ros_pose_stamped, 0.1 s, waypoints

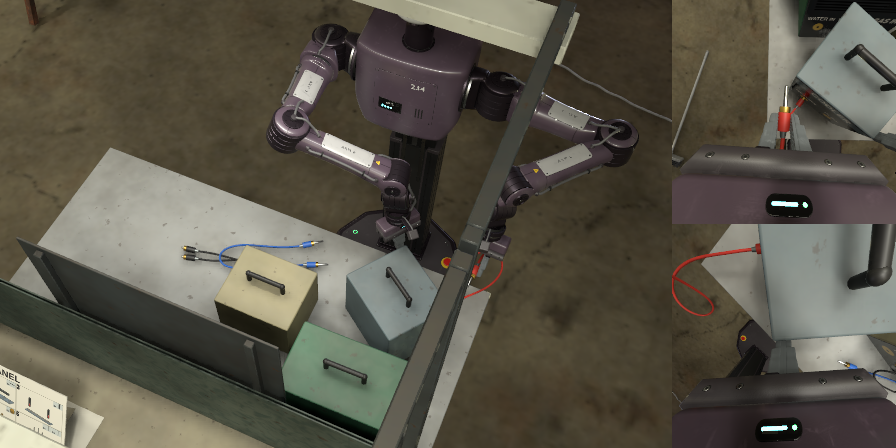R 355 86 192, 6 13 -99, 78 -63 -3, 0. L 405 302 282, 34 -3 -94, -9 -100 0, 17. Base. Camera 1445 323 2046, -50 -19 -85, -37 93 0
right_pose: {position: {x: 0.3551, y: 0.0864, z: 0.1918}, orientation: {x: -0.901, y: -0.428, z: -0.056, w: 0.046}}
right_gripper: {position: 0.0000}
left_pose: {position: {x: 0.4052, y: 0.3023, z: 0.2823}, orientation: {x: 0.983, y: -0.046, z: 0.176, w: 0.007}}
left_gripper: {position: 0.0166}
base: {forward: 0.0000, left: 0.0000, turn_left: 0.000}

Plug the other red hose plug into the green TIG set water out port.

right_pose: {position: {x: 0.3672, y: 0.1011, z: 0.1950}, orientation: {x: -0.899, y: -0.427, z: -0.082, w: 0.060}}
right_gripper: {position: 0.0001}
left_pose: {position: {x: 0.4075, y: 0.3043, z: 0.2809}, orientation: {x: 0.983, y: -0.048, z: 0.175, w: 0.006}}
left_gripper: {position: 0.0004}
base: {forward: 0.0000, left: -0.0001, turn_left: -0.001}
